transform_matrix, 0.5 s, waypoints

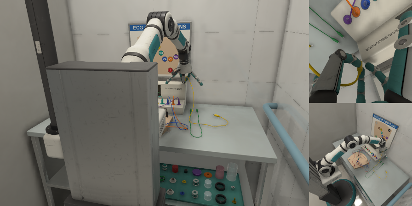R 821 -115 191, 34 0 -94, 94 -1 34, 15, tips 0 -11 130, 114 -37 128, 12 17 141, -7 12 132, -112 -36 130. Base. Camera -580 -251 570, 91 23 -35, 23 -97 -3
matrix: 0.006 0.940 0.341 0.821 1.000 -0.007 0.001 -0.115 0.003 0.341 -0.940 0.191; gripper: 0.015; thumb: 0.000 -0.011 0.130; index: 0.114 -0.037 0.128; middle: 0.012 0.017 0.141; ring: -0.007 0.012 0.132; little: -0.112 -0.036 0.130
base: 0.000 0.000 0.000

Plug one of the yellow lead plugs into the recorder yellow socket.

matrix: 0.003 0.980 0.198 0.695 0.999 0.004 -0.035 -0.059 -0.035 0.198 -0.980 0.187; gripper: 0.000; thumb: 0.000 -0.004 0.125; ring: -0.002 0.002 0.124; little: -0.112 -0.037 0.130
